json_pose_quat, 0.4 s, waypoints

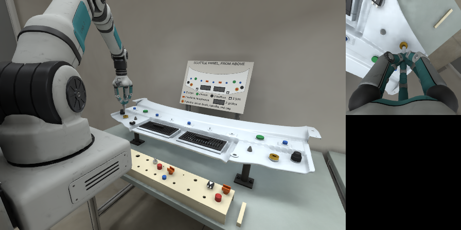R 573 372 243, 1 0 -100, 32 95 0, 3, tips 0 -8 146, 9 -2 146, 6 9 146, -6 8 147, -9 -3 147. Base. Camera -66 -357 485, 80 50 -33, 53 -85 1
{"arm": {"position": [0.573, 0.372, 0.243], "rotation": [0.003, 0.161, 0.987, -0.002], "gripper": 0.003, "thumb": [0.000, -0.008, 0.146], "index": [0.009, -0.002, 0.146], "middle": [0.006, 0.009, 0.146], "ring": [-0.006, 0.008, 0.147], "little": [-0.009, -0.003, 0.147]}, "base": [0.000, 0.000, 0.000]}

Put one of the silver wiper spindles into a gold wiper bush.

{"arm": {"position": [0.576, 0.374, 0.210], "rotation": [0.035, 0.161, 0.986, 0.006], "gripper": 0.028, "thumb": [0.000, 0.016, 0.127], "index": [-0.023, 0.008, 0.117], "middle": [-0.016, -0.018, 0.116], "ring": [0.017, -0.020, 0.116], "little": [0.024, 0.009, 0.117]}}
